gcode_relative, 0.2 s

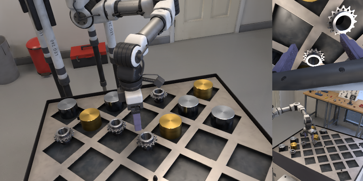R 746 -84 92, 11 -5 -99, 90 -41 12, 93. Base. Camera 1230 -342 676, -66 37 -65, 55 83 -8

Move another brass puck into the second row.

G91 G1 X17.7 Y29.0 Z-0.2 A-0.1 B0.1 C-0.1 S92.5
